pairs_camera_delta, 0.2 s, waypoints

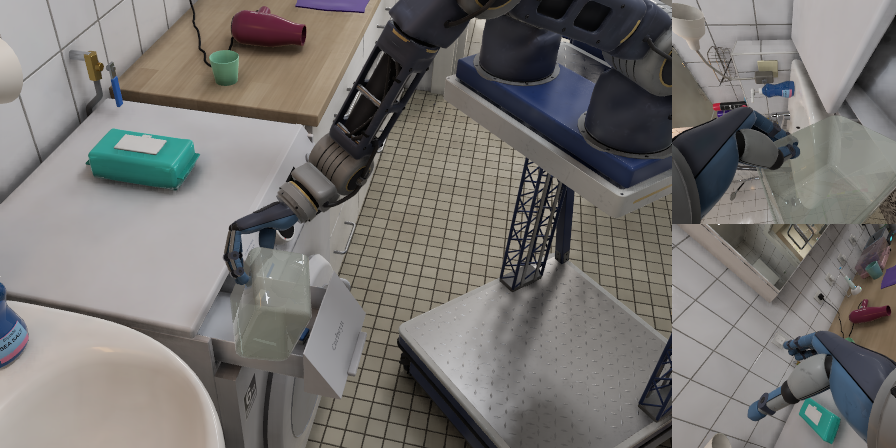R -79 -446 1054, -96 8 -27, -27 -45 85, 81, tips 13 -10 103, 18 89 104, 3 89 105, -11 90 102. L -132 75 986, -19 98 -6, 97 19 17, 0, tips 13 -33 104, 18 -43 106, 3 -41 104, -11 -38 102. Camera 1635, 1 -77 -64

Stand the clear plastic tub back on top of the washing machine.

R: position x=+0 y=+0 z=+0 | L: position x=-3 y=-6 z=-8 rotation rx=+7.3 ry=-5.6 rz=+1.3 thumb thumb_x=+1 thumb_y=-35 thumb_z=-23 index index_x=-4 index_y=+27 index_z=-16 middle middle_x=+1 middle_y=+6 middle_z=-3 ring ring_x=+2 ring_y=+4 ring_z=-2
